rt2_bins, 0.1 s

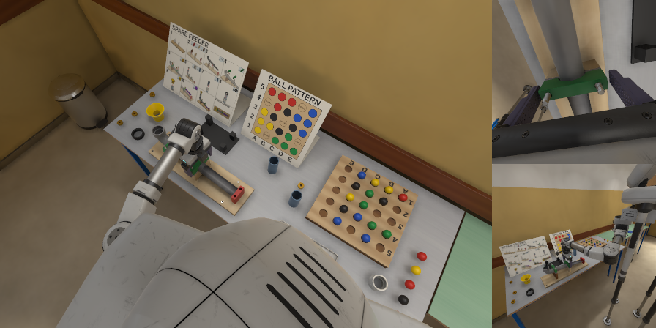R 558 369 854, 0 1 -100, 97 -26 0, 105. Base. Camera 188 20 1770, 42 18 -89, 37 -93 -1

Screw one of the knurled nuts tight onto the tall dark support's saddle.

0 128 127 138 128 128 128 105 128 128 128
